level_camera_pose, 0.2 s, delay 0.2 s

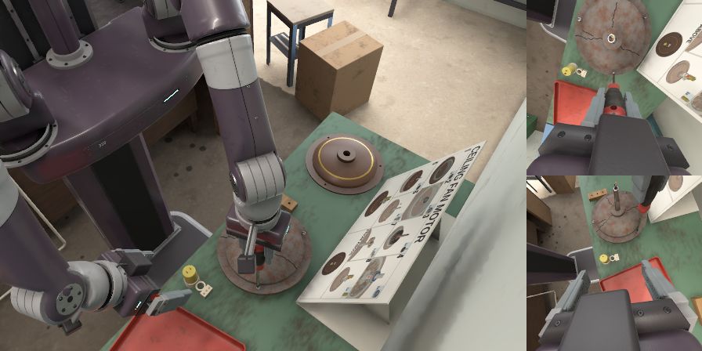R -174 659 274, 39 82 42, 73 0 -68, 94. L -9 658 324, 0 100 0, 93 0 -35, 33. Base. Camera 865, 0 80 60, 100 0 0
R457665319539582542573500432094 L498664331500600500593500465033 B500500500

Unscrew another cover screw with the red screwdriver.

L498664330500600500554500416023
